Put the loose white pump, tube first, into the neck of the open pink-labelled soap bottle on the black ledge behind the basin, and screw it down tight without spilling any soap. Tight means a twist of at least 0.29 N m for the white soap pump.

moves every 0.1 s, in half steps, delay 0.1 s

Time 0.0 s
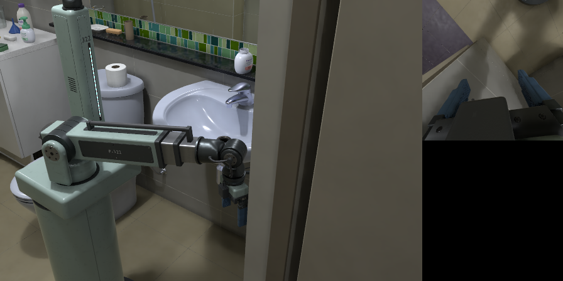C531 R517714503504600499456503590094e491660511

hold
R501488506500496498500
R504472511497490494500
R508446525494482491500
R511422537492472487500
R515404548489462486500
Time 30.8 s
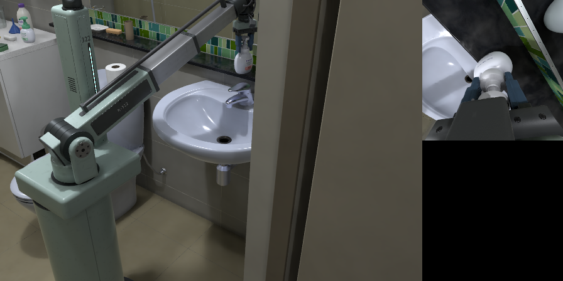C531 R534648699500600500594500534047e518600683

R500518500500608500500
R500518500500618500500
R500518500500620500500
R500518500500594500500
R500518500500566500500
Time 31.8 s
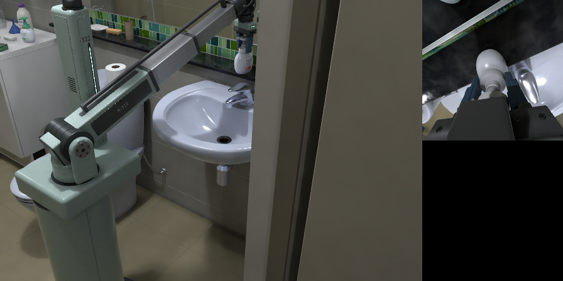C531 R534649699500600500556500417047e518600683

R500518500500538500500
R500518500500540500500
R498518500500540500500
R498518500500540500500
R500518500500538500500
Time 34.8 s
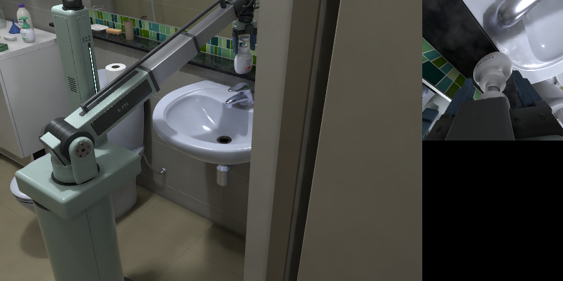C531 R534649699500600500411500454086e518600683

hold
R500500500500496500500
R500500500500474500500
R500500500500448500500
R500500500500422500500
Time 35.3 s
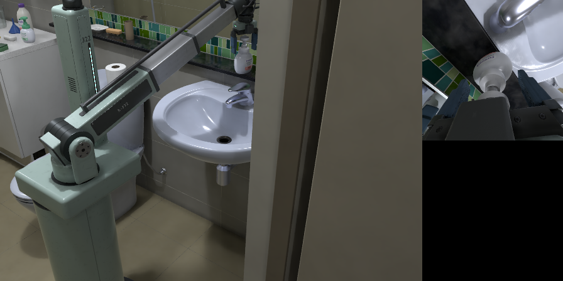C531 R534649699500600500415500448094e518600683

R500500500500404500500
R500500500500394500500
R500500500500394500500
R500500500500392500500
R500500500500392500500
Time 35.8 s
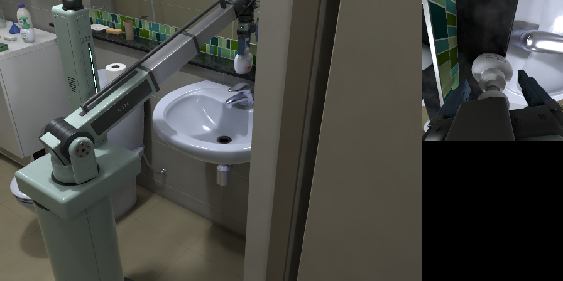C531 R534649699500600500480500402094e518600683

R500500500500390500500
R500500500500392500500
R500500500500392500500
R500500500500392500500
R500500500500390500500
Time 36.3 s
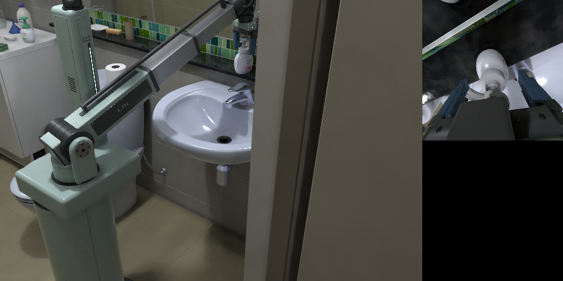C531 R534649699500600501575501434094e518600683

R500500500500394500468
R500500500500408500500
R500500500500428500460
R500500500500458500460
R500500500500484498460
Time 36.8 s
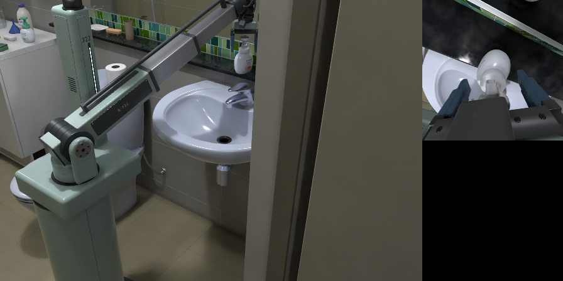C531 R534649699499600500600501503088e518600683

R500500500500498498460
R500500500500502500460
R500500500500502500460
R500500500500500500460
R500500500500500500490
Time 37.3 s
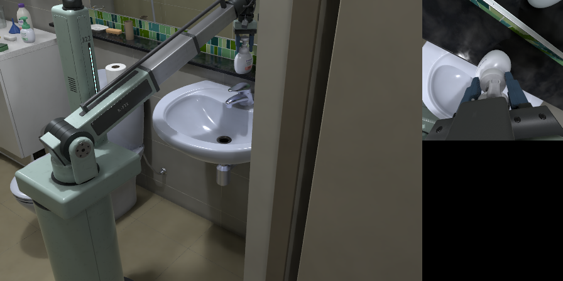C531 R534649699500600500600500509047e518600683

R500500500500500500490
R500500500500500500490
hold
hold
hold
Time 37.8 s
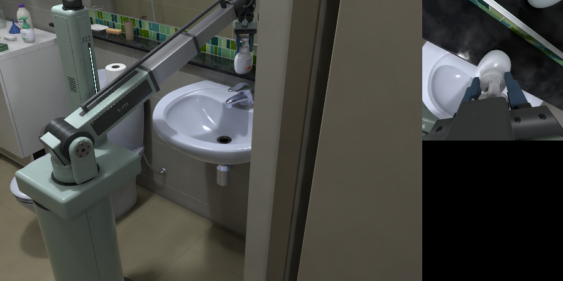C531 R534649699500600500600500510047e518600683

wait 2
R500508500
R500516500500504500500
R500518500500526500500
R500518500500552500500
R500518500500578500500
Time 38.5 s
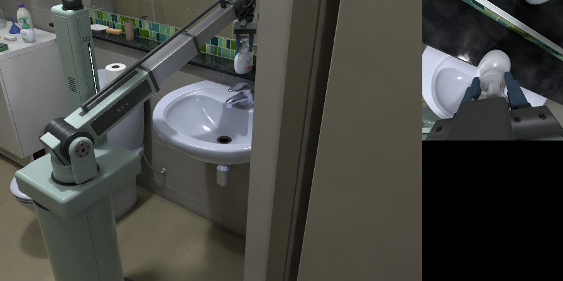C531 R534649699500600500600500492047e518600683

R500518500500592500500
R500518500500578500500
R500518500500554500500
R500518500500540500500
R500518500500536500500
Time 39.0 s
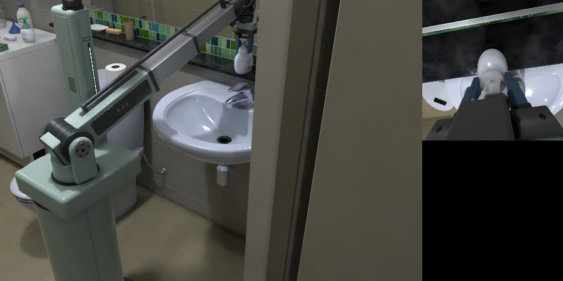C531 R534649699500600500579500439047e518600683

R500518500500538500500
R500518500500542500500
R500518500500564500500
R500518500500590500500
R500518500500604500500
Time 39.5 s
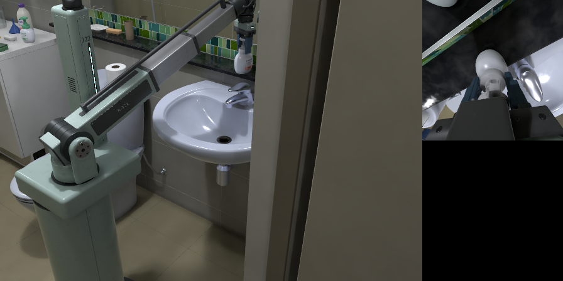C531 R534649699500600500540500408047e518600683

R500518500500604500500
R500518500500590500500
R500518500500572500500
R500518500500542500500
R500518500500518500500
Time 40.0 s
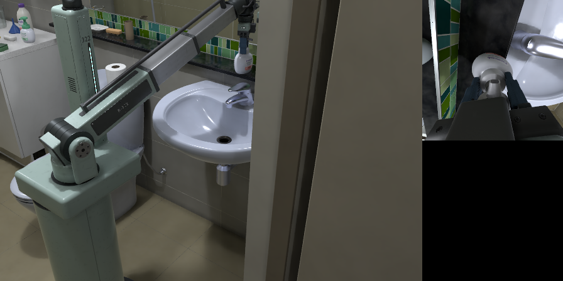C531 R534649699500600500474500403047e518600683

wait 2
R500522500
R500526500500502500500
R500530500500508502500
R500532500500514502500
R500534500500518500500
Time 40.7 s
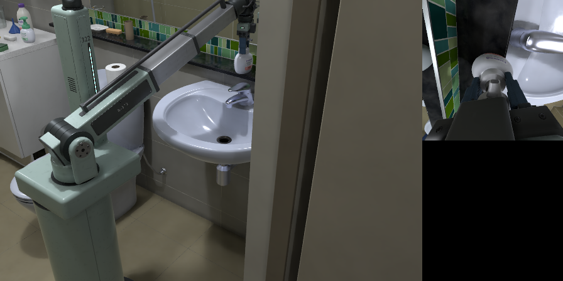C531 R534649699500600500468500405047e518601683

R500534500500520500500
R500534500500520500500
R500534500500520500500
R500534500500520502500
R500534500500520502500
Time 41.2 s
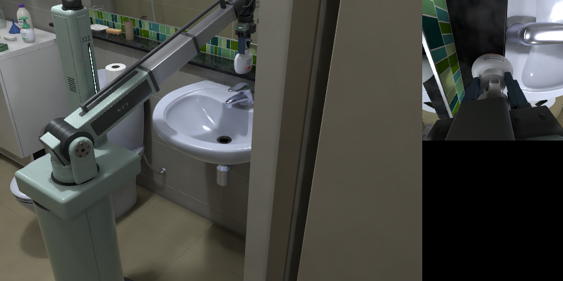C531 R534649699500600500453501412047e518601683

R500534500500520500500
R500534500500520500500
R500534500500520500500
R500534500500520500500
R500534500500516500500
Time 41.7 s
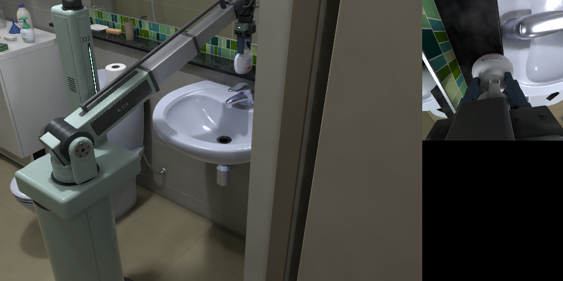C531 R534649699500600500440501420047e518601683

R500534500500512502500
R500534500500510502500
R500534500500508500500
R500534500500508500500
R500534500500510500500
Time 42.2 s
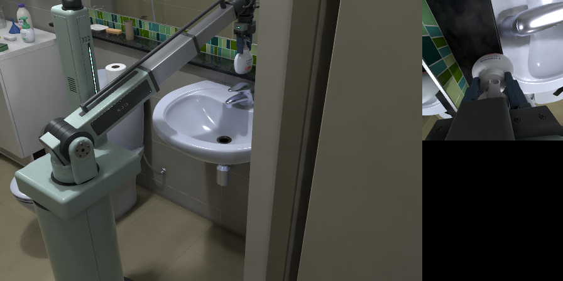C531 R534649699500600501434501425047e518601683

R500534500498510500500
R502502502500498500500
hold
R500502500
hold
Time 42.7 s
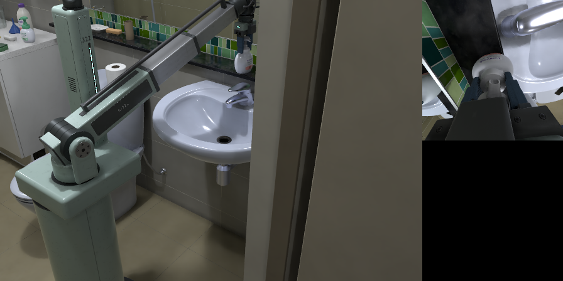C531 R535649700500600501433501426047e518600683

hold
R500500500
hold
hold
hold
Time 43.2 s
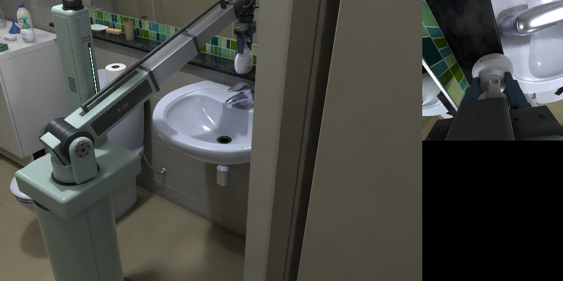C531 R535649700500600501433501426047e518600683

hold
hold
hold
hold
R500500500500500500540
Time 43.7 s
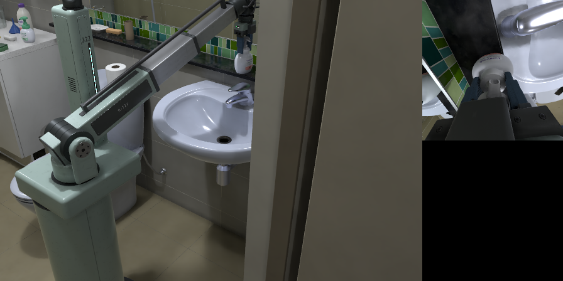C531 R535649700500600501433501426047e518600683

R500500500500500500540
R500500500500500500540
R500500500500500500540
R500500500500500500536
hold
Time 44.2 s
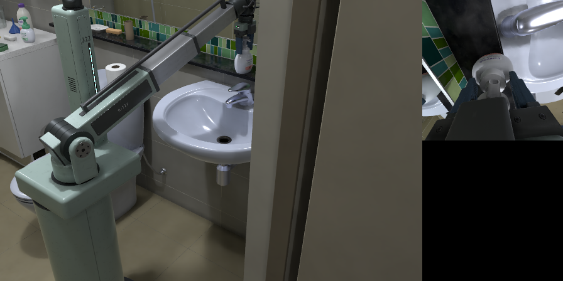C531 R535649700500600501433501426067e518600683

hold
hold
hold
hold
R500498500
R500486500
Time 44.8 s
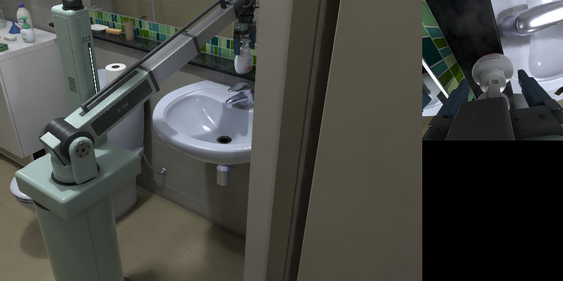C531 R535649700500600501433501426094e518600683

R500468500502500498500
R498438498507500493500
R495414497510500490500
R483404483516500485500
R468412469521500478500
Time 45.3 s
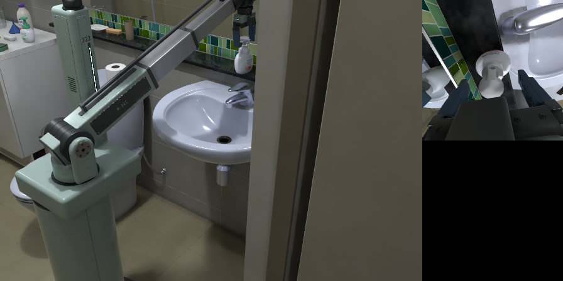C531 R534638699505600505433507426094e515590680

R444434445522500476500
R427462432522500478500
R422482424519500480500
R429488431515500483500
R446490447512500486500
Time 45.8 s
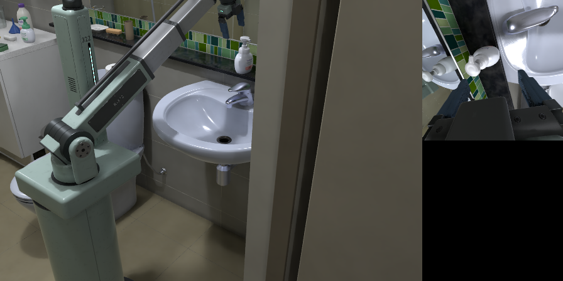C531 R519623684524594524437534430094e487581653

R461492464510500490500
R481496483
hold
hold
hold
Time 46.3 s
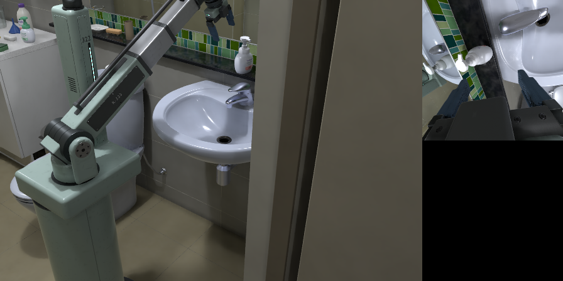C531 R512621677529591529440541432094e480582646

hold
hold
hold
hold
hold
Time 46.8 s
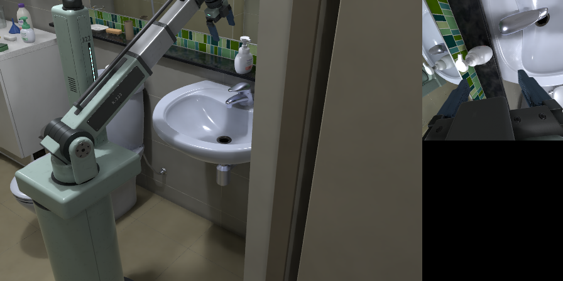C531 R512621677529591529439541432094e480582646

hold
hold
hold
hold
hold
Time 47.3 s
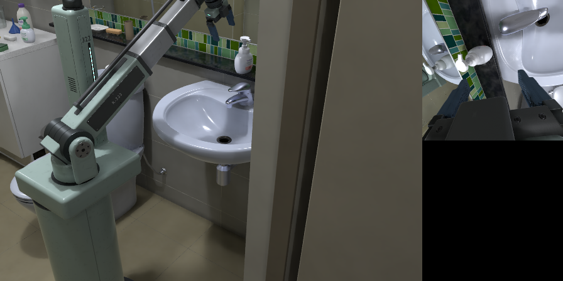C531 R512621677529591529439541432094e480582646

done
